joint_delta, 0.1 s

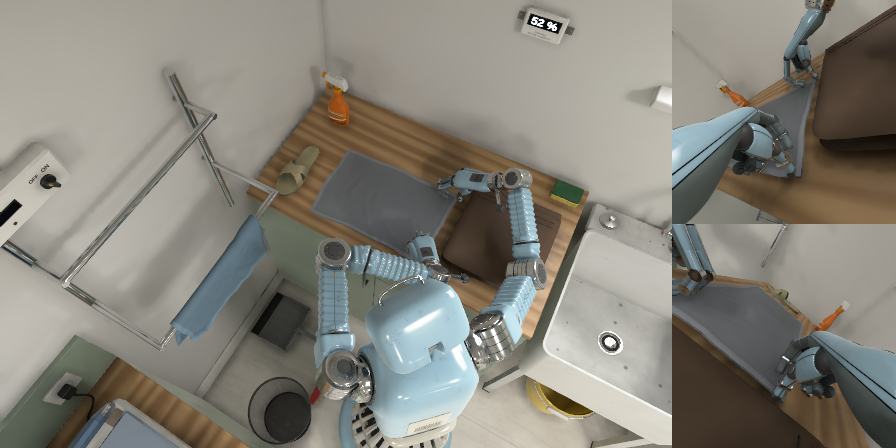R joints 38 51 6 68 83 -83 -54, 595 -352 928, 0 1 -100, 65 76 1, 30, tips 16 66 126, 25 112 127, 7 112 127, -9 63 72, -20 61 62. L joints 92 11 -83 113 36 -101 109, 415 -178 929, 0 0 -100, -99 16 0, 30, tips 16 -66 127, 26 -112 127, 7 -112 127, -9 -63 72, -21 -60 62. Torso joints 368. Camera -141 201 2327, 47 -9 -88, -25 -97 -4

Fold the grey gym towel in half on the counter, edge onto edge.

R506492490473499500465500t500499500i500499500m500500500r500500500l501500500 L490495481491486512508499t500500500i500501500m500500500r500500500l501500500
